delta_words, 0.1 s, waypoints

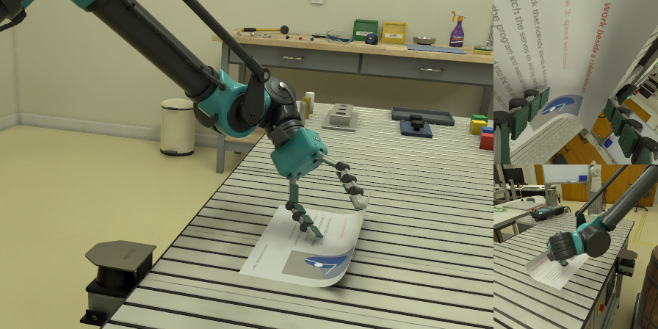R 165 355 876, 42 59 -69, 64 -73 -23, 87. Camera 1201, 2 30 96, 100 -6 0

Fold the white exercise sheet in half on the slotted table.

R left 3 down 2 away 2 tipaway 0
